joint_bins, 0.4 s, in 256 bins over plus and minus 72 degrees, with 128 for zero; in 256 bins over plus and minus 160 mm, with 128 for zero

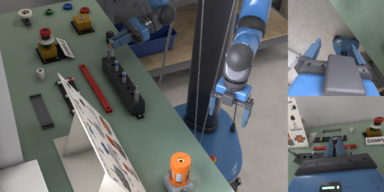R joints -47 -28 114 -77 -77 -90, 387 -194 997, 84 -49 -24, -50 -87 1, 11. L joints 11 17 97 0 -114 -11, 519 298 982, 0 0 -100, 0 -100 0, 94. Torso joints 782. Base. Camera 1588 572 1980, -67 -35 -65, -49 87 2

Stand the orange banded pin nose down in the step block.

126 128 117 123 130 141 1 128 128 128 128 128 128 255 128 128 128 128
